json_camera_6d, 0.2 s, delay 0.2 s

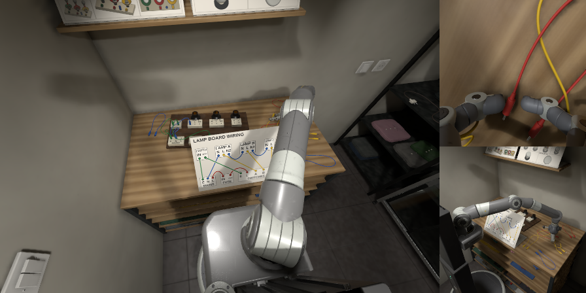R 446 -114 1141, 0 57 82, -64 -63 44, 21, tips 0 -23 157, 30 125 157, 0 21 160, -30 125 157. Base. Head -9 55. Camera 877, 0 -57 -82
{"arm": {"position": [0.446, -0.114, 1.141], "rotation": [-0.773, 0.520, -0.365, -0.635, -0.633, 0.443], "gripper": 0.021, "thumb": [0.000, -0.023, 0.157], "index": [0.030, 0.125, 0.157], "middle": [0.000, 0.021, 0.160], "ring": [-0.030, 0.125, 0.157]}, "base": [0.000, 0.000, 0.000], "head": [-0.163, 0.961]}

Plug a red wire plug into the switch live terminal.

{"arm": {"position": [0.446, -0.119, 1.135], "rotation": [-0.773, 0.520, -0.364, -0.635, -0.632, 0.444], "gripper": 0.019, "thumb": [0.000, -0.022, 0.158], "index": [0.030, 0.125, 0.157], "middle": [0.000, 0.020, 0.160], "ring": [-0.030, 0.124, 0.157]}, "base": [0.000, 0.000, 0.000], "head": [-0.162, 0.961]}
